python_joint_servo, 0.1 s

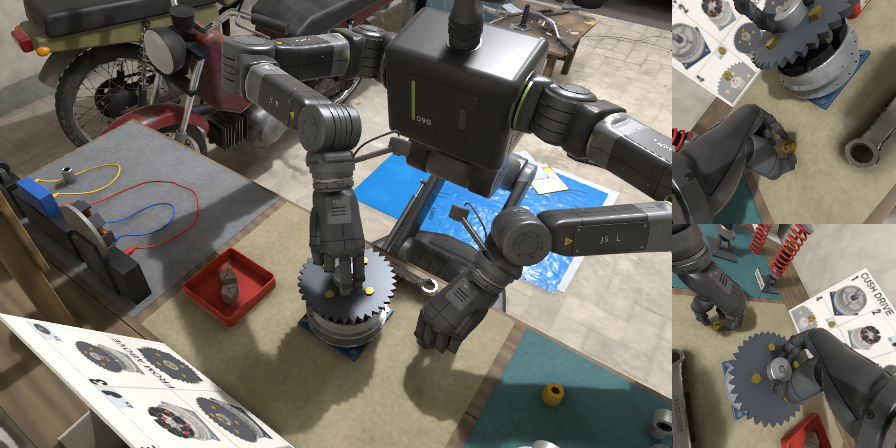R joints 116 14 -89 84 84 -64 31, 575 75 128, 1 -1 -100, 73 69 0, 33, tips 16 24 124, 24 72 125, 7 72 125, -10 43 56, -22 42 51. L joints 115 63 -105 118 70 -54 41, 525 224 17, 0 0 -100, -93 37 0, 17, tips 15 -24 124, 15 -70 125, 6 -43 74, -10 -40 66, -21 -39 59. Torso joints 148. Base. Camera 976 347 713, -57 -42 -70, -59 81 0
right.servo_j([2.031, 0.248, -1.547, 1.463, 1.472, -1.109, 0.533])
right.gripper.move(0.033)
right.move_thumb(0.016, 0.024, 0.124)
right.move_index(0.024, 0.072, 0.125)
right.move_middle(0.007, 0.072, 0.125)
right.move_ring(-0.010, 0.043, 0.056)
right.move_little(-0.022, 0.042, 0.051)
left.servo_j([2.010, 1.099, -1.825, 2.054, 1.220, -0.945, 0.715])
left.gripper.move(0.017)
left.move_thumb(0.015, -0.024, 0.124)
left.move_index(0.015, -0.070, 0.125)
left.move_middle(0.006, -0.043, 0.074)
left.move_ring(-0.010, -0.040, 0.066)
left.move_little(-0.021, -0.039, 0.059)
torso.move(0.148)
base.move(0.000, 0.000, 0.000)

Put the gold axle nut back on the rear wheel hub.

right.servo_j([2.014, 0.248, -1.542, 1.456, 1.469, -1.096, 0.514])
right.gripper.move(0.019)
right.move_thumb(0.017, 0.055, 0.113)
right.move_index(0.022, 0.060, 0.123)
right.move_middle(0.006, 0.054, 0.117)
left.servo_j([2.000, 1.096, -1.830, 2.050, 1.212, -0.937, 0.717])
left.gripper.move(0.018)
left.move_thumb(0.015, -0.025, 0.124)
left.move_index(0.015, -0.069, 0.125)
left.move_ring(-0.010, -0.040, 0.065)
torso.move(0.150)
